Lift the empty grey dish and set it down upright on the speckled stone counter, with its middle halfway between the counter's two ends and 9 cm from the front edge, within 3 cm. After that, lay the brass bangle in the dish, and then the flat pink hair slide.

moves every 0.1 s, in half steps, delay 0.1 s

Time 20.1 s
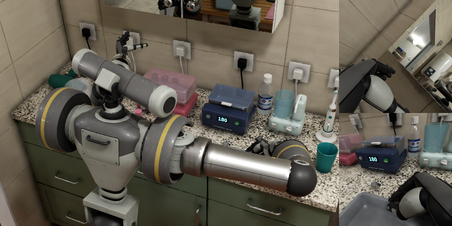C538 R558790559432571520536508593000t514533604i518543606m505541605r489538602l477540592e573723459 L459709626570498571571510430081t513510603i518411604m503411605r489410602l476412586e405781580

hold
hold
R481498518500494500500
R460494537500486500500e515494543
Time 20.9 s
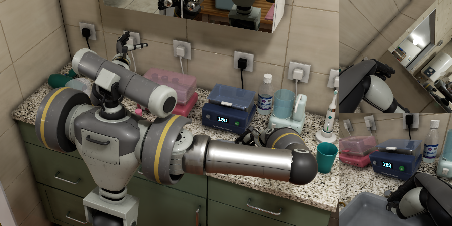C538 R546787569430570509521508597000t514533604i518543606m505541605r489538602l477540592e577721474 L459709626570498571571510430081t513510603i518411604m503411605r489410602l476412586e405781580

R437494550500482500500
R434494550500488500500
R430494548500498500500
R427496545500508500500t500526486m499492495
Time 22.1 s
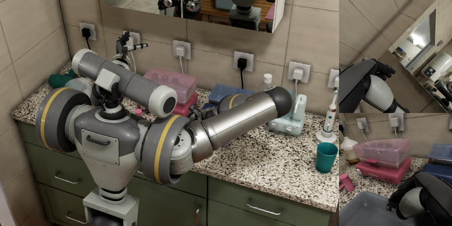C538 R498786598431570515529508595000t514533604i517544606m504541605r489537602l477540592e566709526 L459709626570498571571510430081t513510603i518411604m503411605r489410602l476412586e405781580

R432514535500512500500e475552550
R445532529500508500500t500526487i499481491m500492496e479570539
R462546521e485582519
R478552512501502501500e491584502
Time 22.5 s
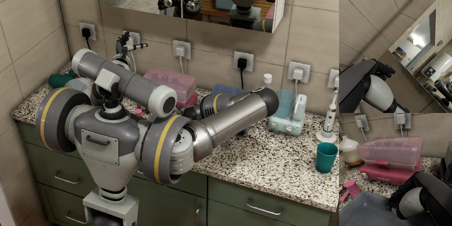C538 R484791605432571520536508593000t514533604i517544606m503540605r489537602l477540592e561723535 L459709626570498571571510430081t513510603i518411604m503411605r489410602l476412586e405781580

R490546504e496564496
R497534500
R500518500
R500506500
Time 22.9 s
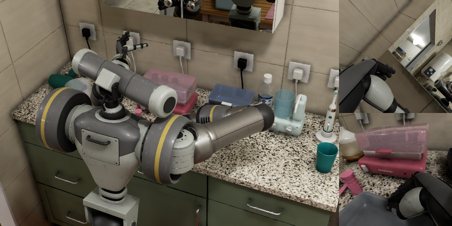C538 R482799606432570521536508593000t514532604i518543606m502540605r489537602l477540592e560732534 L459709626570498571571510430081t513510603i518411604m503411605r489410602l476412586e405781580

hold
hold
Rt499523489i498484493m502495497r501498499 L510514499504504510500
R500502500t499510497i499493498m501498499r501499500 L519528497508508520500
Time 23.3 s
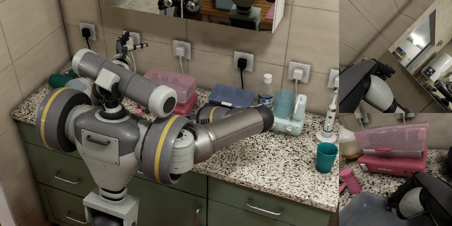C538 R482800606432570521536508593000t514532604i518543606m502540605r489537602l477540592e560733534 L459709626571498571570511430081t513510603i518411604m503411605r489410602l476412586e404782580

Rt500499500i499500500m499500500r500501500 L524538494509510527500
Ri500501500m499500500l500501500 L527544494511512530500e449500492
Rt500500499i500502500m499501499l500502500 L530544494513512532500e446496495
R500494500i500502500r500501500 L530546494511512533500e453494497
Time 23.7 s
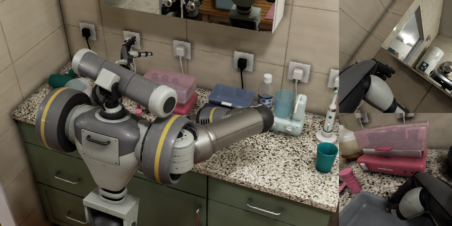C538 R482800606432570521536508593000t514529605i518543606m502541605r489538602l477540592e560733534 L465718625575509565560531426081t513510603i518411604m503411605r489410602l476412586e394782578

R500468497t500500499i500507501m500503500r500503500l500503500 L529544493511512533500e458492498
R503440494t500496500i500511500m500507501r500507500l500505500 L530544494511514533500
R519428485500496500500t499492500i500513499m500512501r500511500l500511500 L530544494510514532500
R541434473500492500500t499490500i500512499m500512500r500515500l499515500e530426462 L530544491510512532500
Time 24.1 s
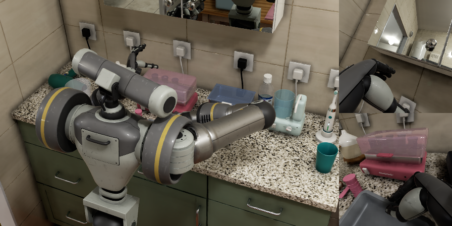C538 R482791605432570521536508593007t514527604i517548607m502546605r489543602l477545592e563724532 L472728623577524559542550425081t513510603i518411604m503411605r489410602l476412586e386780577

R568452462500488500500t499495500i500507499m501509500r500511500l500511500 L532544490513512532500
R585472454500484500500t500499500i500502500r500507500l500507500 L530542491513512532500
R593482450500482500500t500502500 L529540487511514533500e481482512
R590484453500484500500m501501500 L525538485510512532500e484480515
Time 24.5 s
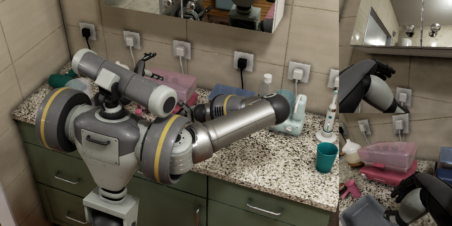C538 R498782597430570514527507596024t513520604i517557605m502556605r489556602l477558592e571711516 L479739621575537555521564427081t513510603i518411604m503411605r489410602l476412586e382778579

R564488469500488500500r501501500 L516528491506508521500
R536494483 L509514495505504512500
R523496490497496500500 L506510497504504507500
R520496490497496500500 L506508495501504507500
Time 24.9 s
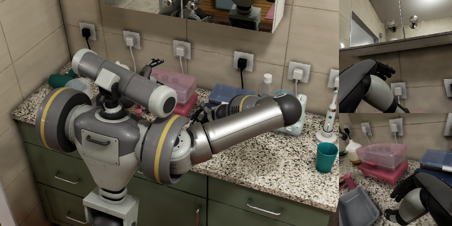C538 R511780590429570509520507598022t513522604i517556605m503557605r490557602l477558592e572704509 L482744619572546553508570429081t513510603i518411604m503411605r489410602l476412586e380776580

R520494490500496500500 L506508495501502507500
R522496488500496500500 L506510495501502507500
R523496490500496500500 L506508495504504507500
R522494491501494499500e505498479 L504508496504504507500
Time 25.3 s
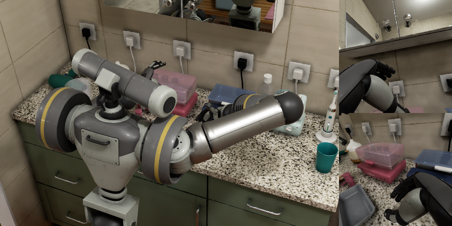C538 R515779588429570506517508598022t513522604i517556605m503557605r490557602l477558592e572700506 L483746618570549552502571430081t513510603i518411604m503411605r489410602l476412586e380776581

R533494483500492500500e508506468 L507514493502504511500
R564490466500488500500e514512438 L516524485506508521500
R588486454500486500500e515518421 L522532477511510530500
R596484450500484500500e512524421 L522534474513512532500
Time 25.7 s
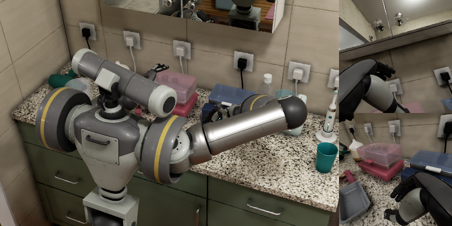C538 R526777583429570502510507599022t513522604i517556605m503557605r490557602l477558592e575703494 L486751616566555551489574433081t513510603i518411604m503411605r489410602l476412586e380774582

R594482452499482499500e509532427 L520532474510512532500
R594482452499482499500e506540435 L518532472510512532500
R594482452500482500500e502542446 L518530470511514533500
R594482452500482500500e500536462 L516530467511514533500
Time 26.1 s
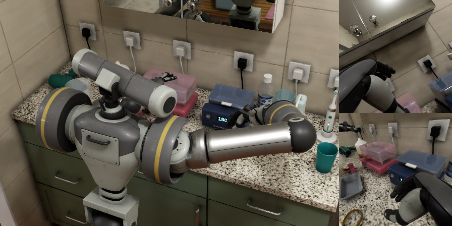C538 R548773572430571492497508600022t513522604i517556605m503557605r490557602l477558592e577711480 L490758610555566550465573442081t513510603i518411604m503411605r489410602l476412586e382771586

R587484456500484500500e499528479 L514530465511512533500
R569488463499486501500e499518490 L516528464511512533500
R546492474499490501500 L514526462511512530500
R520496490500496500500 L512528459510512532500
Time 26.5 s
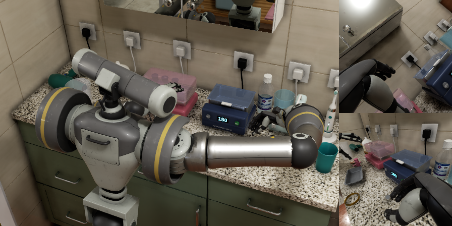C538 R565770563430570485486508599022t513522604i517556605m503557605r490557602l477558592e577715477 L493765602542574552442566452081t513510603i518411604m503411605r489410602l476412586e387769588

L512528459511512533500
R500500500 L513526458511514533500e538494514
R500500500 L513526455510514532500e540494514
L512526457510512532500e544496509
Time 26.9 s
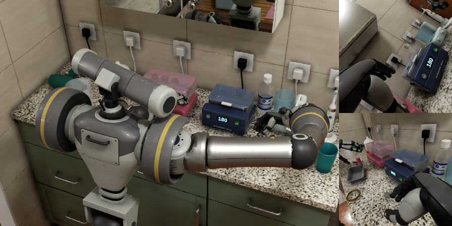C538 R567769562431570484485508599022t513522604i517556605m503557605r490557602l477558592e577716477 L495771593528579554423553464081t513510603i518411604m503410605r489410602l476412586e395769591

L512526457511512533500e548498505
L512526457513512532500e549498504
L512528457511512533500
L512528457510512532500
